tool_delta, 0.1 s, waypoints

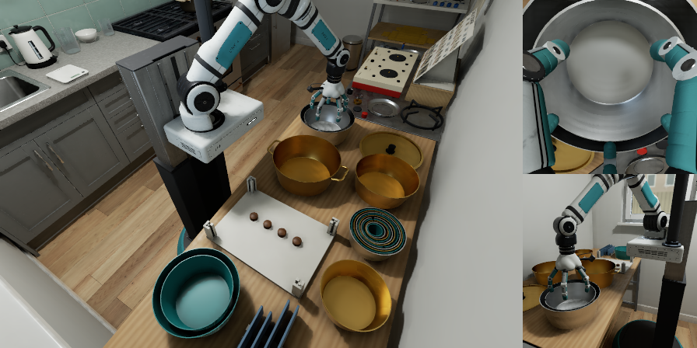R 285 706 1035, 0 100 0, 73 0 69, 136, tips 0 -76 147, 72 -23 147, 45 61 147, -45 61 147, -72 -24 147. Base. Camera 835, -2 74 67, 100 3 0

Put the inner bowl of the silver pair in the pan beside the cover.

R500500519500500500499t500500500i500500501m500500500r500500500l500500500 B500499500
